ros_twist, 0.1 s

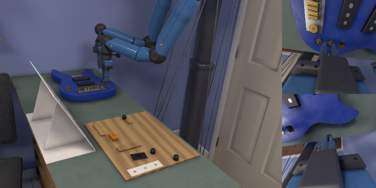R 465 -276 110, 0 0 -100, 34 -94 0, 4. L 444 -72 82, 0 0 -100, 33 -94 0, 16. Base. Camera 569 1451 652, -21 -90 -40, -98 19 7

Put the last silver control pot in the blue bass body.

right_twist: {linear: {x: -0.004, y: 0.088, z: 0.002}, angular: {x: 0.00, y: 0.00, z: 0.00}}
right_gripper: {position: 0.000}
left_twist: {linear: {x: -0.022, y: 0.104, z: 0.075}, angular: {x: 0.00, y: 0.00, z: 0.00}}
left_gripper: {position: 0.047}
cmd_vel: {linear: {x: 0.000, y: 0.000}, angular: {z: 0.00}}
